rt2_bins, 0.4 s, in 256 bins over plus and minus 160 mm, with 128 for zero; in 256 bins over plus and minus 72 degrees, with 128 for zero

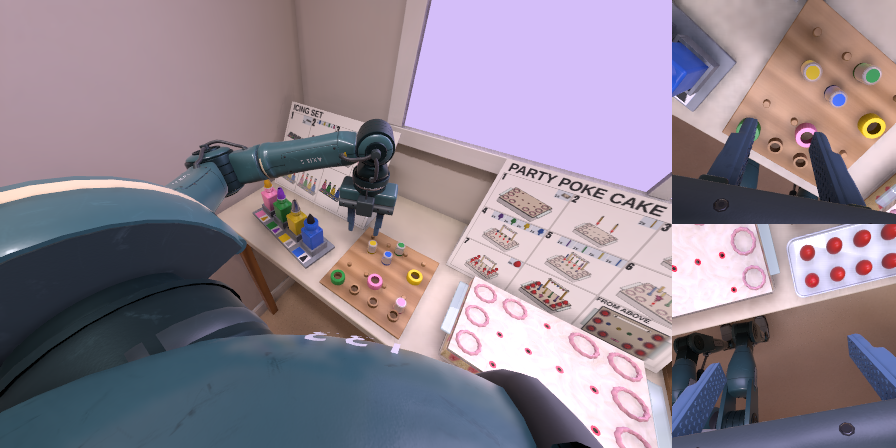R 300 -361 293, 0 0 -100, 0 -100 0, 110. L 417 220 149, 0 0 -100, 38 -92 0, 48. Base. Head 38 46. Camera 93 49 534, 55 43 -72, 62 -79 0

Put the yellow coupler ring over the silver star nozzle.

0 128 128 128 128 128 128 0 143 73 101 128 128 156 143 128 128 128 128 128
